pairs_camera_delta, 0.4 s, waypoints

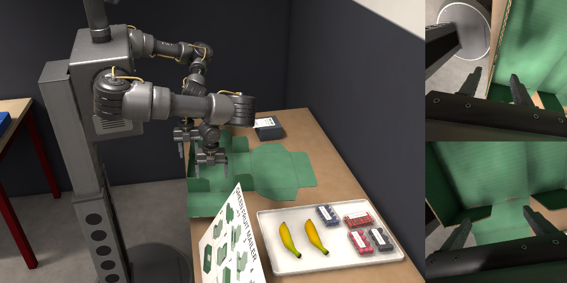R -2 136 1547, 4 83 55, 100 -3 -3, 100. L -101 56 1638, 6 92 40, 100 -4 -4, 54. Base. Camera 1835, -5 -83 -55

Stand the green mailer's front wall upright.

R: position x=+0 y=+3 z=+2 rotation rx=-0.1 ry=+0.3 rz=-0.5 grip=+1 | L: position x=-4 y=+48 z=+31 rotation rx=+0.1 ry=-0.1 rz=+0.2
